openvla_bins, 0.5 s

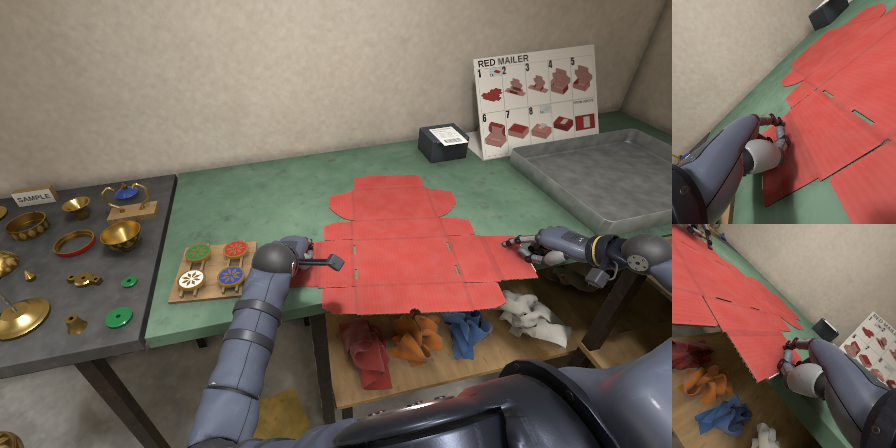R 437 88 856, -17 55 82, -56 -74 38, 0, tips 33 78 94, 30 112 121, 5 40 64, -10 38 58, -22 37 55. L -75 105 855, 6 62 78, -3 78 -62, 0, tips 33 -78 95, 29 -110 121, 5 -41 64, -10 -38 59, -22 -37 54. Base. Camera 1444, -4 -78 -62

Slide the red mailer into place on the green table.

130 127 130 128 129 129 0 128 128 128 127 127 128 128 128 128 128 128 128 128 128 128 133 152 96 125 123 124 0 128 128 128 128 128 128 128 128 128 128 128 128 128 128 128 128 128 128
